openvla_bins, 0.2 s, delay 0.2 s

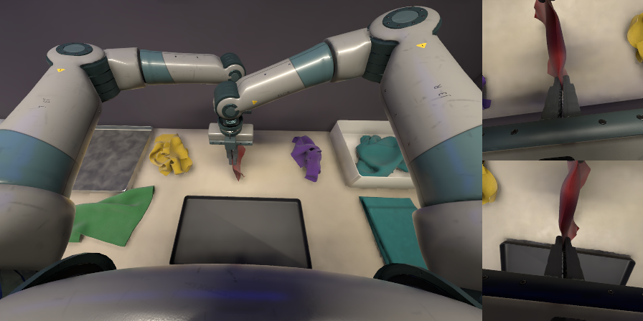R -30 1 631, 0 56 83, 100 3 -1, 4. L -27 -117 712, 0 56 83, -100 -3 2, 4. Base. Camera 690, 0 -56 -83

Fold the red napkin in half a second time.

92 132 127 128 128 128 10 93 131 126 128 128 128 12 128 128 128
